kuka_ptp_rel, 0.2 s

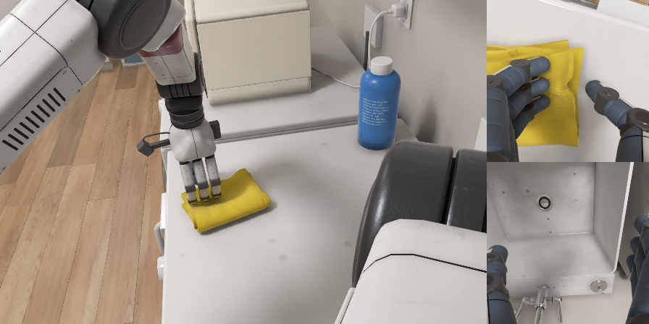R joints 145 3 55 86 142 72 149, 507 22 547, 0 0 -100, 0 100 0, 126, tips 0 -75 145, 23 74 147, 0 74 147, -23 74 147. L joints 133 26 -54 90 -136 46 14, 373 655 336, 0 0 -100, -17 98 0, 38, tips 0 28 145, 23 -27 147, 0 -27 147, -23 -26 146. Torso joints 186. Camera 430 -74 901, 3 81 -58, 99 -11 -9

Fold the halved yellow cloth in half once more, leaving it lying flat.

L: PTP_REL {A1 0.28, A2 -0.27, A3 -0.33, A4 0.10, A5 -0.09, A6 0.33, A7 0.05}
L: GRIP(37.2)
